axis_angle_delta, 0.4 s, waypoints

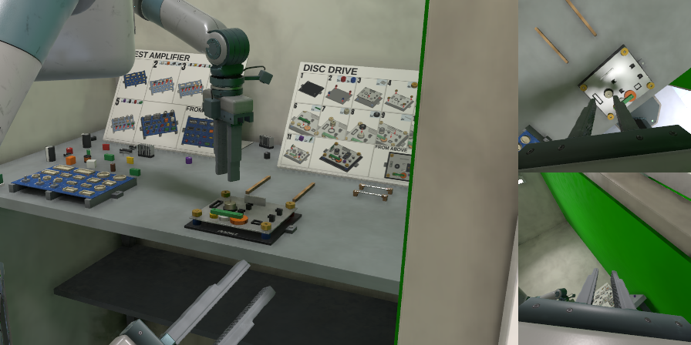R 218 -221 169, 81 36 47, 59 -43 -69, 30. L 372 365 104, 0 1 -100, 22 -98 -1, 41. Base. Camera 7 -815 512, 33 89 -31, 94 -34 1

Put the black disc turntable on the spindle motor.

right position: 0.4 0.6 0.1; rotation: -0.88 0.46 -0.06 0.4
left position: 0.3 0.6 -0.4; rotation: -0.93 0.35 0.02 0.4
base: 3.4 8.1 4.4
